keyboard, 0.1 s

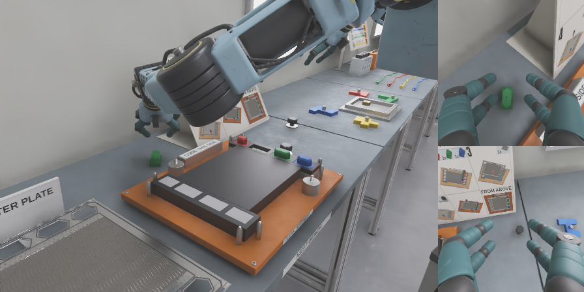R 306 177 1122, -44 76 47, 73 0 69, 50, tips 19 -33 131, 19 33 131, -19 33 131, -19 -33 131. L -151 345 864, -7 76 64, 99 0 11, 42, tips 19 29 131, 19 -29 131, -19 -29 131, -19 29 131. Base. Camera 449, 2 41 91, 100 -4 0

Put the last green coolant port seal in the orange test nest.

L> a1 f7
